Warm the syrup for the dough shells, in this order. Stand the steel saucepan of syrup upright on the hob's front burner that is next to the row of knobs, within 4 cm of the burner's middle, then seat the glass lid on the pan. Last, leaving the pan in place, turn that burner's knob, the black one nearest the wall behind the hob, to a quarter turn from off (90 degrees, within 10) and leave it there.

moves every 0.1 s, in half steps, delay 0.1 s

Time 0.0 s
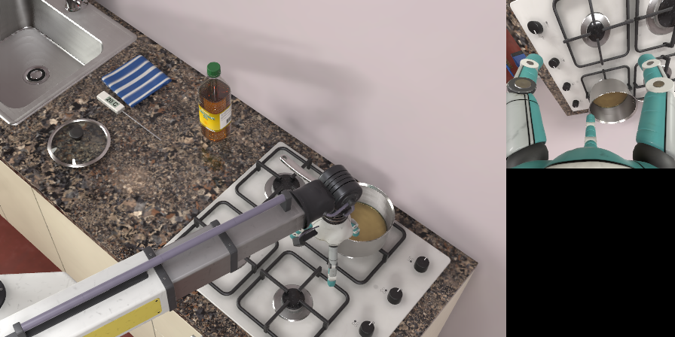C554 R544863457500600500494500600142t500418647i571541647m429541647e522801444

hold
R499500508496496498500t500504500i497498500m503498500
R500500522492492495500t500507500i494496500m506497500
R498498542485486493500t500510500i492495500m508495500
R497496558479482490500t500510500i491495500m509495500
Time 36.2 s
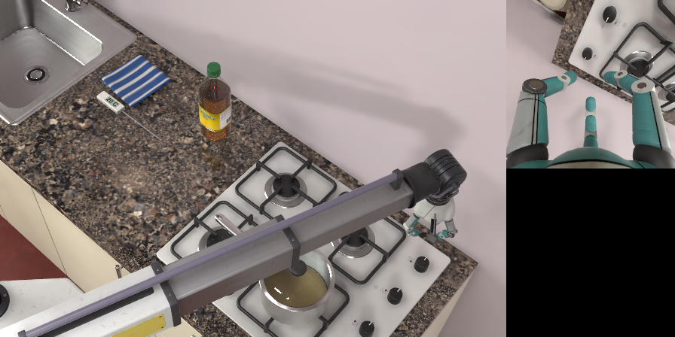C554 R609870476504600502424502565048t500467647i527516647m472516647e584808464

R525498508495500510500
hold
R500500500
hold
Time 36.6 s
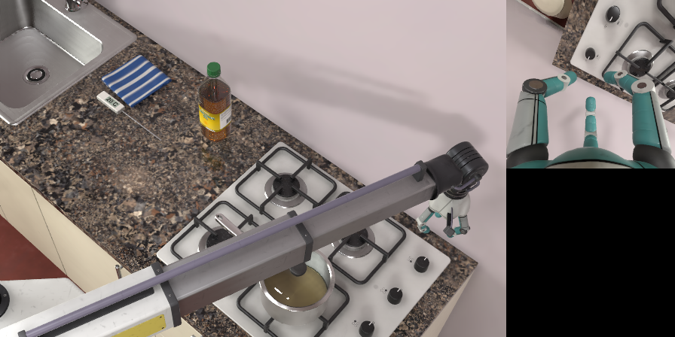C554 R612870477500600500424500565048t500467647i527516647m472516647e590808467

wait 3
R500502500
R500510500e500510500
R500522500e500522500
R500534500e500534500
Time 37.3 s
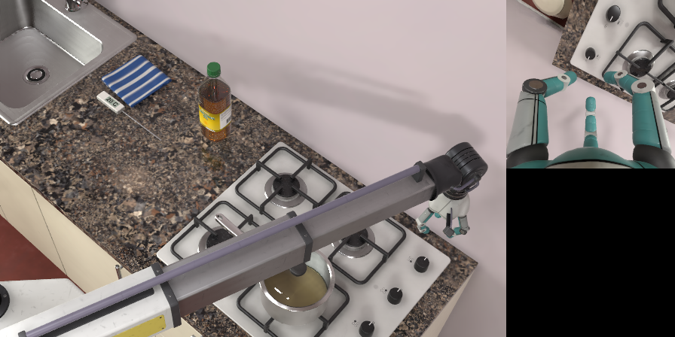C554 R612871477500600500424500565048t500467647i527516647m472516647e590810467

R500546500e500542500
R500556500e500546500
R500558500e500546500
R500558500e500546500
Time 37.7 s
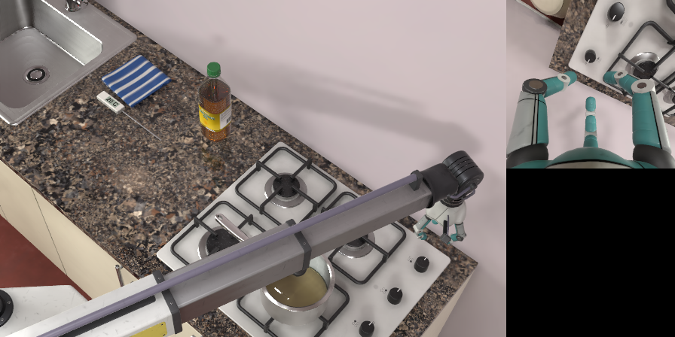C554 R612880477500600500424500565048t500467647i527516647m472516647e590820467

R500560500e500546500
R500558498e500546500
R500558498e500546500
R500560500e500546500
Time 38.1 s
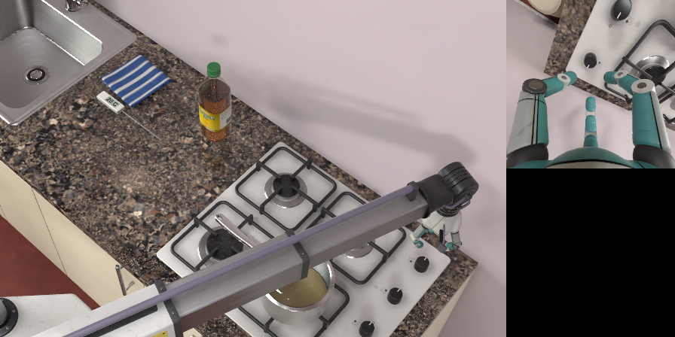C554 R612890477500600500424500565048t500467647i527516647m472516647e590830467

R500558500e500546502
R500558500e500546502
R500558500e500546500
R500558500e500546500
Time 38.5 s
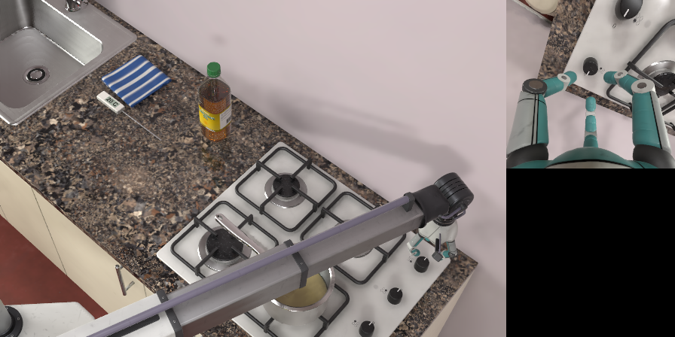C554 R612900477500600500424500565048t500467647i527516647m472516647e590840467

R500560500e500546500
R500558500e500546500
R500554500e500546500
R500546500e500546500
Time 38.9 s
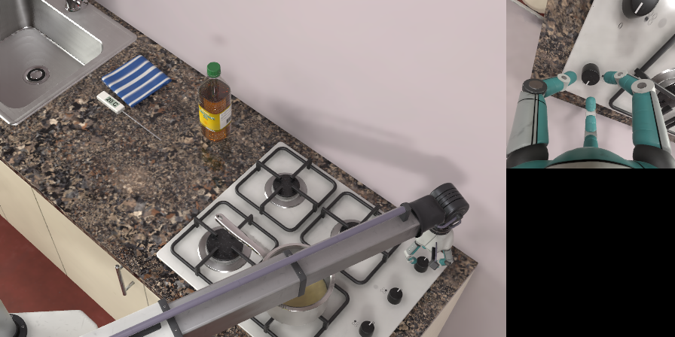C554 R612910477500600500424500565048t500467647i527516647m472516647e590850467

R500534500e500534500
R500516500e500516500
hold
hold
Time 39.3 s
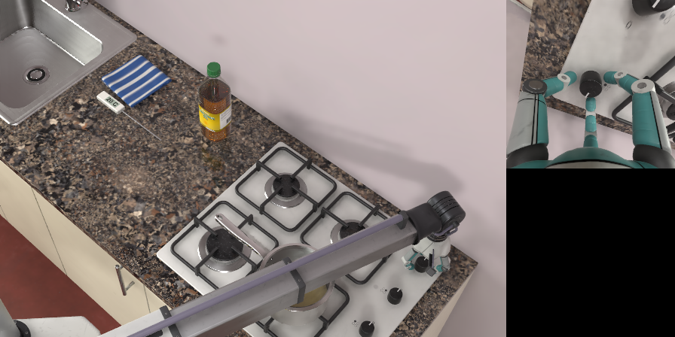C554 R612916477500600500424500565048t500467647i527516647m472516647e590854467

Rt500503500i498499500m502498500
Rt500506500i495497500m504497500
Rm504497500
Rt500506500i495497500m505498500
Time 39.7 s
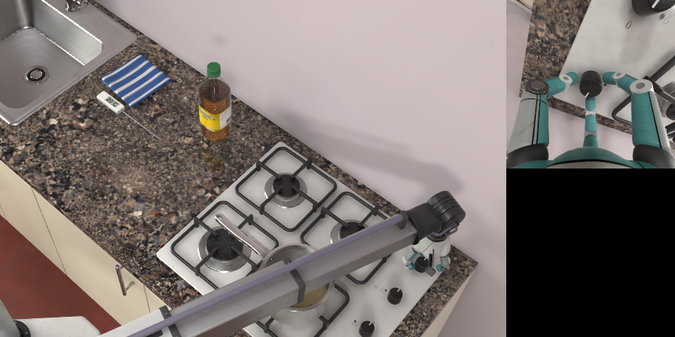C554 R612916477500600500424500565039t500472647i524514647m475514647e590854467

Rt500505500i495497500m505498500
Rt500505500i495497500m505498500
Rt500501500i500500499m505497500
R500500500t500500499i500500499m504497500
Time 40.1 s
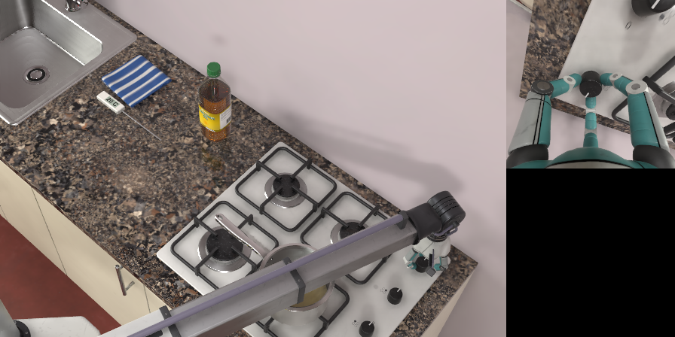C554 R612916477500600500424500565032t500476647i521512647m481512647e590854467

Rm505497500
Rt500509497i490494496m507496496
Rt500517494i480488491m516490491
Rt500520492i477487488m520488488
Rt500518492i478487488
Rt500518492i478486488m520488488
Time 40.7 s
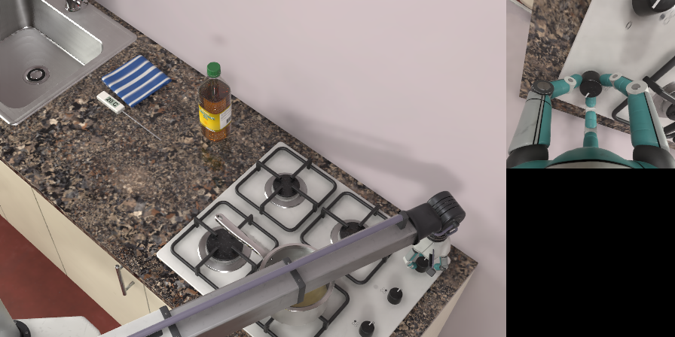C554 R612916477500600500424500565028t500478646i520512646m483510646e590854467

Rm521488487
Ri477485487
Rt500519491m522487486
R500500500500508500500t500520491i476484486
R500500500500526500500t500520490m523487485
R500500500500550500500t500521490i475484485
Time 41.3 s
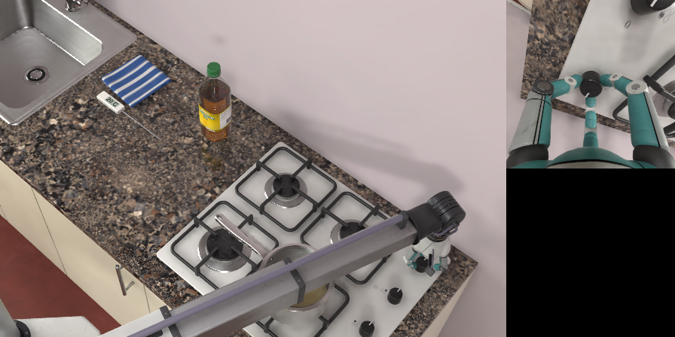C554 R613916477500600500430500571028t500478646i520512646m483510646e590854467

R498500500500580500500i475483485m524486485
R498498500500600500500i474483484m524486484
R498498500500608500500t500523488i472482482m526485482
R498500500500610500500t500524487m527485481
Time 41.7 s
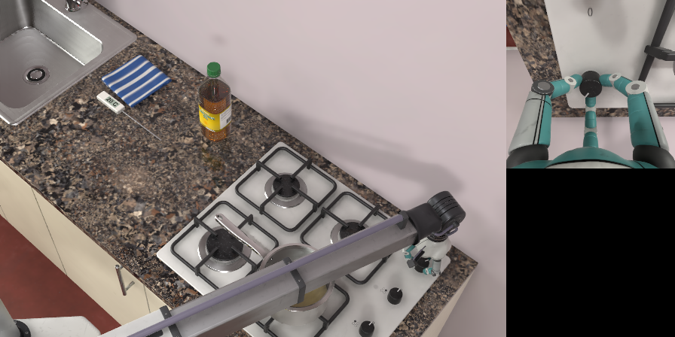C554 R613916477500600500488500599027t500477646i520512646m483510646e590854467

R498500502500610500500
R498498502502604500500t500524488i473481482
R498498502502584500500
R498498502500558500500
